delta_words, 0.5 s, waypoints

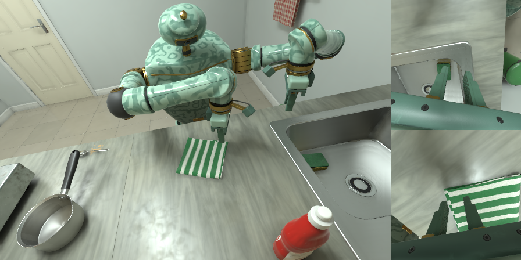R 31 452 426, 0 100 1, -26 0 -96, 28. L 264 396 488, 1 100 1, 27 -1 96, 28. Camera 1312, -10 69 72, 99 14 0

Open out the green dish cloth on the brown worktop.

R left 1 down 46 near 5 tipaway 0 L right 0
